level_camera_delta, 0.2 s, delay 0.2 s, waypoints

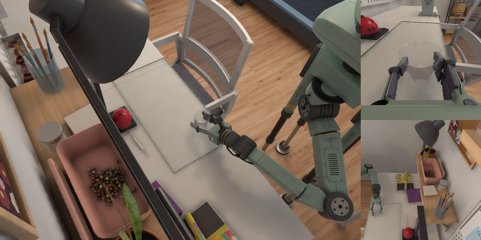R 118 1041 677, -60 38 70, 76 0 65, 60. Camera 1086, 3 84 55, 100 -3 0

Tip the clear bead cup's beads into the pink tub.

R500505498500500500488
